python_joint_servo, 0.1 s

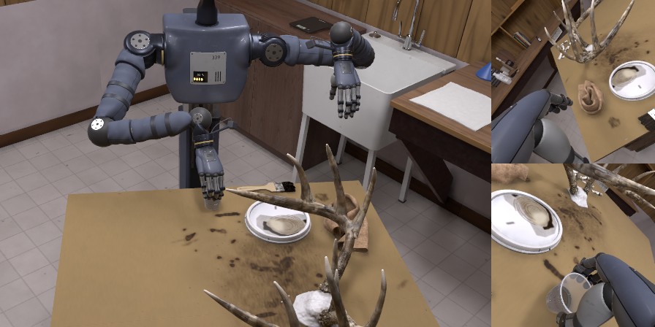R joints 57 25 -70 115 31 -90 63, 498 -18 985, 0 0 -100, 98 22 0, 58, tips 15 11 124, 21 82 125, 4 84 125, -12 79 122, -27 86 110. L joints 11 85 25 128 86 -92 36, 401 374 1218, 0 0 -100, -100 0 0, 96, tips 15 12 123, 21 -106 124, 4 -106 125, -13 -107 122, -28 -104 102. Torso joints 764. Camera 1939 -231 2068, -81 17 -56, 17 98 6
right.servo_j([1.002, 0.443, -1.220, 2.001, 0.538, -1.565, 1.099])
right.gripper.move(0.058)
right.move_thumb(0.015, 0.011, 0.124)
right.move_index(0.021, 0.082, 0.125)
right.move_middle(0.004, 0.084, 0.125)
right.move_ring(-0.012, 0.079, 0.122)
right.move_little(-0.027, 0.086, 0.110)
left.servo_j([0.194, 1.482, 0.435, 2.236, 1.497, -1.606, 0.625])
left.gripper.move(0.096)
left.move_thumb(0.015, 0.012, 0.123)
left.move_index(0.021, -0.106, 0.124)
left.move_middle(0.004, -0.106, 0.125)
left.move_ring(-0.013, -0.107, 0.122)
left.move_little(-0.028, -0.104, 0.102)
torso.move(0.764)

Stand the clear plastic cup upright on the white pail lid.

right.gripper.move(0.056)
right.move_thumb(0.015, 0.014, 0.124)
right.move_index(0.021, 0.081, 0.125)
right.move_middle(0.004, 0.083, 0.125)
right.move_ring(-0.013, 0.076, 0.122)
right.move_little(-0.027, 0.091, 0.109)
